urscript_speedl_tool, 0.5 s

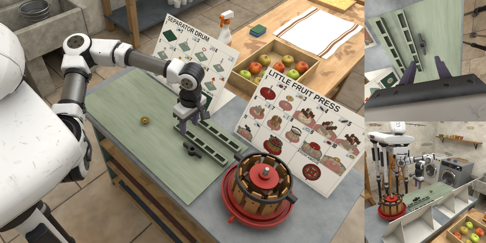R 37 767 645, 0 100 -1, -71 0 -70, 48. Base. Camera 931, 1 75 66, 100 -2 0

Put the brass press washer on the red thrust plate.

speedl(in_tool([-0.276, 0.026, 0.077, 0.00, 0.00, 0.00]), a=5)
rq_move(145)
set_base([0.000, 0.000, 0.000])
